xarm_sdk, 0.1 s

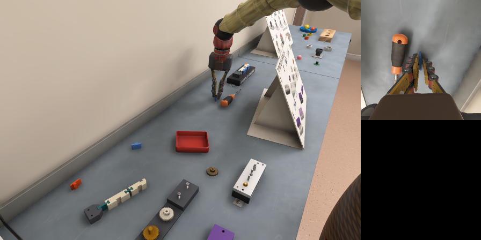R 521 -643 32, 0 0 -100, 100 -6 0, 10. Camera 456 343 537, 19 -81 -56, -97 -24 2
arm.set_servo_cartesian([521.3, -642.9, 31.6, 179.9, 0.2, 86.5])
arm.set_gripper_position(63)

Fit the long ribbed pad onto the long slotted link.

arm.set_servo_cartesian([521.9, -643.8, 45.1, 179.8, 0.2, 86.4])
arm.set_gripper_position(0)
